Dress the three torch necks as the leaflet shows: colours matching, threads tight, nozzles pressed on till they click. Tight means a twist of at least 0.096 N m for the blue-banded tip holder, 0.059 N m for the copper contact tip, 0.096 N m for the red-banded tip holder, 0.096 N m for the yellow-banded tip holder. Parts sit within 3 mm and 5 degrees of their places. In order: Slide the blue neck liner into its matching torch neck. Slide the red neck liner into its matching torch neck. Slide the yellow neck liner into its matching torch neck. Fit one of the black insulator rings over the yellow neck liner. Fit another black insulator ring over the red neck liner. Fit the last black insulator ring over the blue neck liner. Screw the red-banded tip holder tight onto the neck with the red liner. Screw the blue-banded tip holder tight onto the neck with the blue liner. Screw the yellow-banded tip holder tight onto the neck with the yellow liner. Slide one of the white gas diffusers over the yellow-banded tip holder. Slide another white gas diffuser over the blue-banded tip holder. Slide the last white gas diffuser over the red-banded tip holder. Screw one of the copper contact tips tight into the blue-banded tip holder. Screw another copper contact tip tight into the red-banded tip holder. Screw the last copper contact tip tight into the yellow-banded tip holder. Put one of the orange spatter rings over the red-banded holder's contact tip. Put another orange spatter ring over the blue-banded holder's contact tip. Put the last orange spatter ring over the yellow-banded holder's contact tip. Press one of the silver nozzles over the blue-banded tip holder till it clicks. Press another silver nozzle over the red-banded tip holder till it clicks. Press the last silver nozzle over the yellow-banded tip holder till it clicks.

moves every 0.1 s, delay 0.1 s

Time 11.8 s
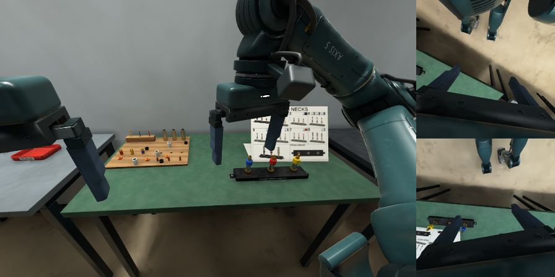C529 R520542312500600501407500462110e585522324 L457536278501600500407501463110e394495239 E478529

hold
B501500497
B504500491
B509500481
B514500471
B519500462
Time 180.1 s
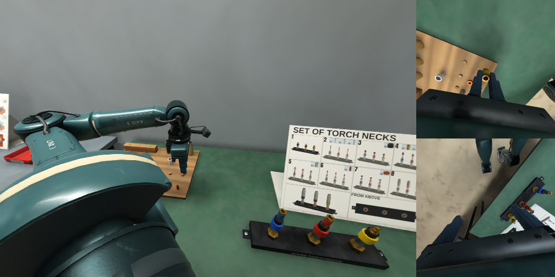C531 R584540240501600500435500576110e617520182 L482594350499600500509500400015e409544327 E550532

L552494480500480499500
L552494479500480500500
L552493480500480500500
Re500500499 L551493480500481500500e557497528
L552493479500481499500e560494523
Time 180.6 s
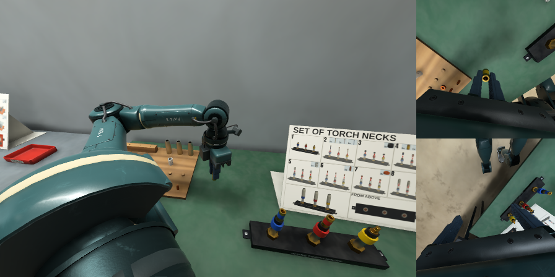C531 R584540240501600500435501576110e617520182 L510590339499600500543500410015e433545347 E550532

L551493479500480499500e561494517
L551494479500480499500e561496512
L551494478500480499500e560495507
L552493478500481499500e560493502
L551493478500481500500
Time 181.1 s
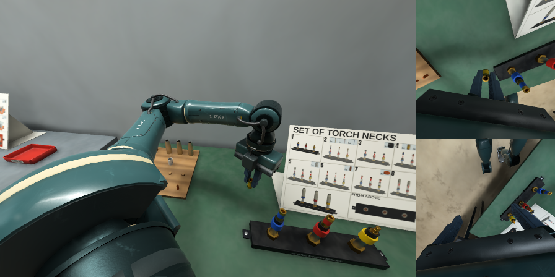C531 R584540240501600500435501576110e617520182 L538587328500600500571500430015e465542356 E550532

L551493478500481500500
L551493477500480499500
L552493477501480499500
L552493478501481499500
L552493478500481499500
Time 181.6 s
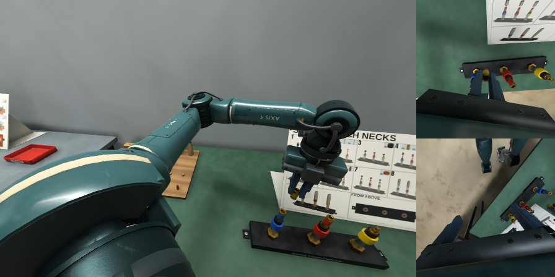C531 R584540240501600500435501576110e617520182 L564583316499600500591501459015e496538351 E550532

L552493478500480499500
L551494478500481499500
L552494477501481499500
L551495478501481498500
L545500481501481498500
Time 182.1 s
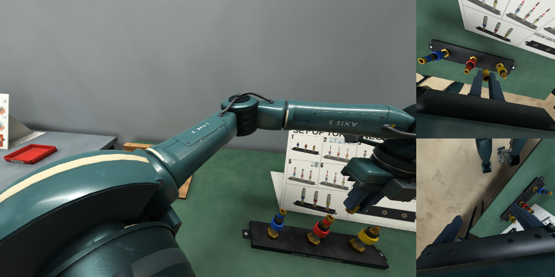C531 R584540240501600500435501576110e617520182 L594580302499600500600501496015e526535331 E550532

L536506486500482499500
L521512493500488499500
L507513499
L500509501
hold
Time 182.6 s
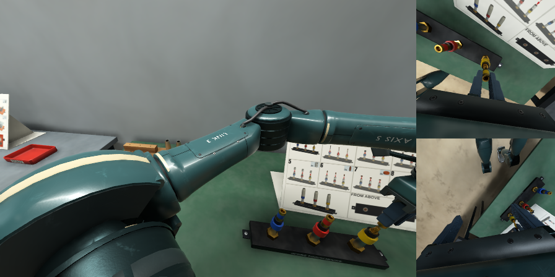C531 R584540240501600500435500576110e617520182 L604584298500600500599500513015e533536322 E550532

hold
hold
L500500501
hold
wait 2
L500504500
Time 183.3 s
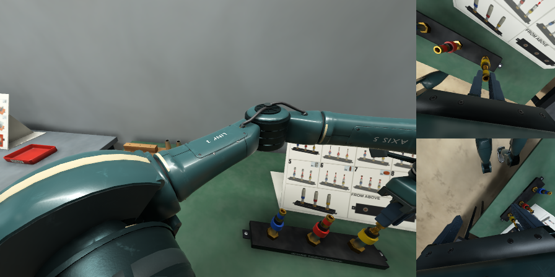C531 R584540240501600500435500576110e617520182 L604585298500600500599500513015e533537323 E550532

L500508500
L500510500
L500509500
L500507500
L500505500
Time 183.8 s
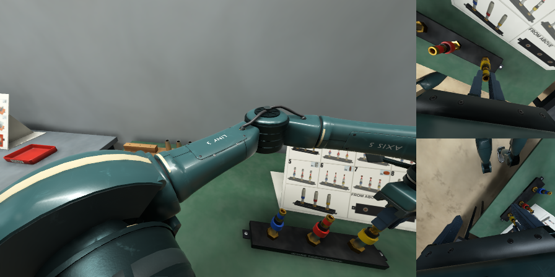C531 R584540240501600500435500576110e617520182 L604589298500600500599500513015e533538323 E550532

hold
hold
hold
L500501500500523500500
L500501500500546501500
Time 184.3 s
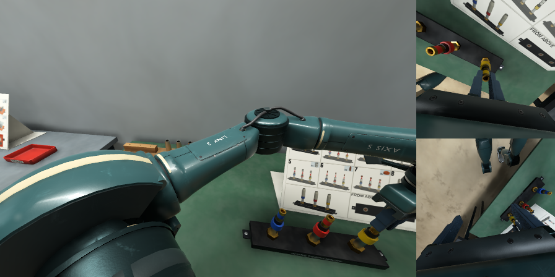C531 R584540240501600500435500576110e617520182 L604590298500600500599500511015e533539323 E550532

L500502500500557501500
L500501500501556501500
L500501501501557501500
L500501501501557501500
L500501501501558501500
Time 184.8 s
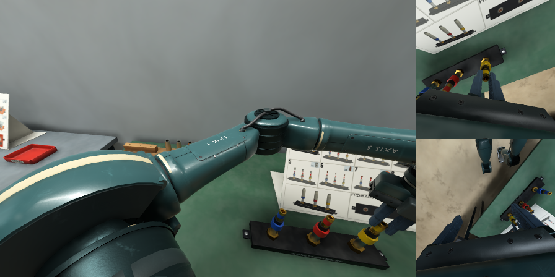C531 R584540240501600500435500576110e617520182 L604590298500600500562500421015e533540323 E550532

L500501501501557501500
L500501501501557501500
L500501501501558501500
L500501501501558501500
L501501501501557501500
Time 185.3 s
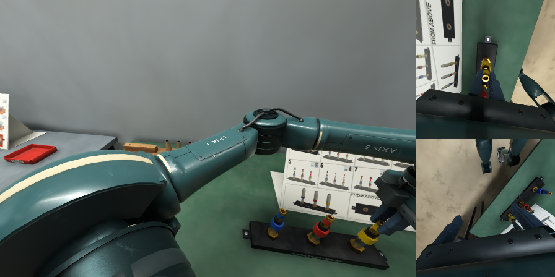C531 R584540240501600500435500576110e617520182 L604590299501600499464500407015e532540324 E550532

L501502501501557501500
L501502500501558501500
L501502500501558501500
L501502500501558501500
L501502500501557501500
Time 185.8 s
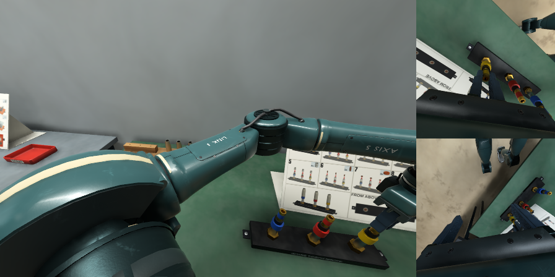C531 R584540240501600500435500576110e617520182 L604590299500600499401500484015e533540323 E550532

L501502500501557501500
L501502500501558501500
L501502500501558501500
L501502500501558501500
L501502500501557501500
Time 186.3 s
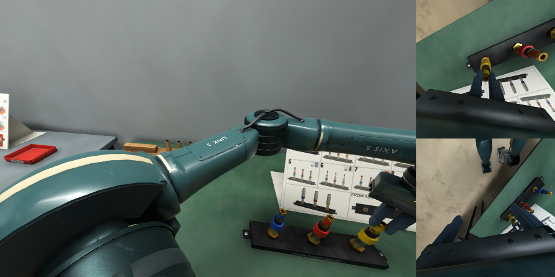C531 R584540240501600500435500576110e617520182 L604590299500600499435501576015e533540323 E550532

L501502500501557501500
L500501500501553501500
L500499500501534501500
L500497500501513500500
L500496500
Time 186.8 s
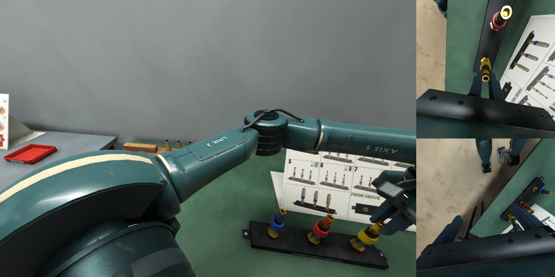C531 R584540240501600500435500576110e617520182 L604590298500600499512501599015e533540323 E550532

hold
L501496500501500500500
hold
hold
L500496500500500500514
L500496500500500500508
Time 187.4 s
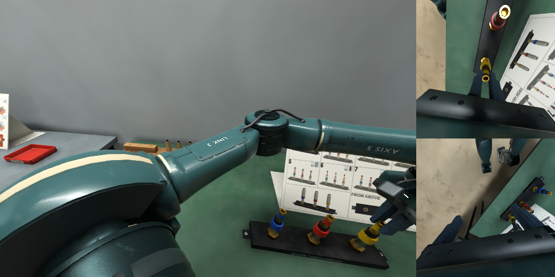C531 R584540240501600500435500576110e617520182 L604590298500600500512500599015e533540323 E550532

hold
hold
L500501500501497500500
L500501500500478499500
L500502500500457499500
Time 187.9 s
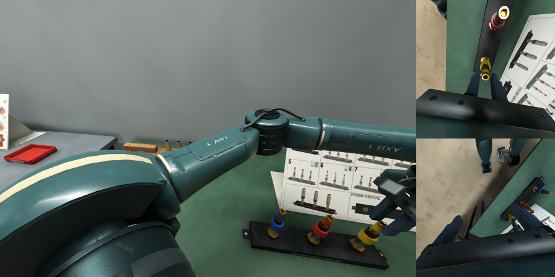C531 R584540240501600500435500576110e617520182 L604589298500600500511500599023e533540323 E550532

L500502500500445499500
L500502500500443499500
L500502500499443499500
L499502500499443499500
L500502500499443499500
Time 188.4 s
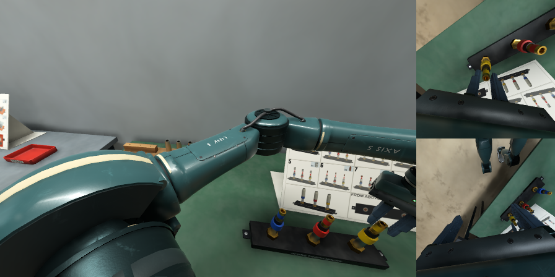C531 R584540240501600500435500576110e617520182 L604590298500600500421500562023e533540323 E550532

L500501500500444499500
L500501500500444499500
L500500500500443499500
L500500500499443499500
L500500500499443499500
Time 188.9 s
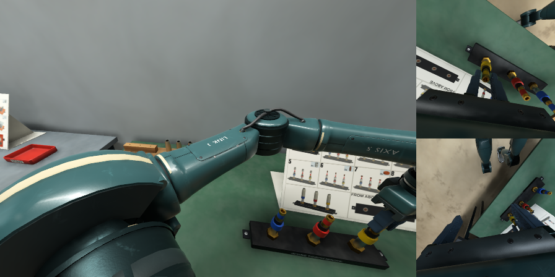C531 R584540240501600500435500576110e617520182 L604591298500600500406500465023e533540323 E550532

L500500500499444499500
L500500500500444499500
L500500500500443499500
L500500500500443499500
L500500500499443499500
